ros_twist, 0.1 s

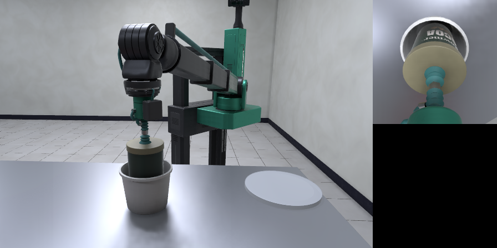R 530 -883 139, 0 0 -100, 0 100 0, 0. Camera 947 -1146 299, -72 65 -24, 67 74 0

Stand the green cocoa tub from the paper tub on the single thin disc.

twist: {linear: {x: 0.002, y: 0.003, z: 0.169}, angular: {x: 0.00, y: 0.00, z: 0.00}}
gripper: {position: 0.000}
